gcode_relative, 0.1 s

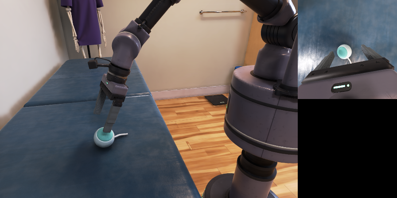R 473 467 99, 24 33 -91, 90 -44 8, 104. Camera 34 811 425, 52 -74 -43, -82 -57 -2

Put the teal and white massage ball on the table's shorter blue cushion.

G91 G1 X-6.3 Y-1.1 Z-1.2 A-0.6 B0.5 C-0.4 S103.6
